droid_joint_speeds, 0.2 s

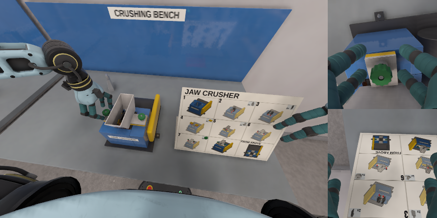R joints 90 99 -56 131 114 -115 -53, 284 -369 271, 0 0 -100, 0 100 0, 112, tips 19 -66 131, 19 66 131, -19 66 131, -19 -66 131. L joints -16 120 21 127 -65 75 34, 369 281 183, 0 0 -100, 98 -18 0, 38, tips 19 28 131, 19 -27 131, -19 -29 131, -19 28 131. Torso joints 630. Camera 126 6 542, 60 5 -79, 9 -100 0

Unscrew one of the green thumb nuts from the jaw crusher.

[0.00, 0.00, 0.00, 0.00, 0.00, 0.00, 0.00, 0.00, 0.000, 0.000, 0.000, 0.000, 0.000, 0.000, 0.000, 0.000, 0.000, 0.000, 0.000, 0.000, -0.27, -0.03, 0.28, -0.12, -0.01, 0.08, -1.40, 0.65, 0.000, 0.000, 0.000, 0.000, 0.000, 0.000, 0.000, 0.000, 0.000, 0.000, 0.000, 0.000, -0.002]
